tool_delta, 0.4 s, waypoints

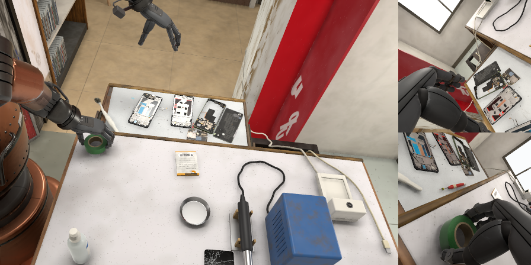R -188 740 575, 0 100 0, 97 0 24, 52, tips 13 9 105, 18 72 105, 3 75 105, -11 71 102. L -36 532 780, 0 100 0, -100 0 1, 81, tips 13 10 103, 18 -89 104, 3 -89 105, -11 -90 102. Camera 836, 11 75 65, 99 -15 0

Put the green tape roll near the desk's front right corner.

R503499512500500500485t500530493i499484498m501490499r500496500 L500500500
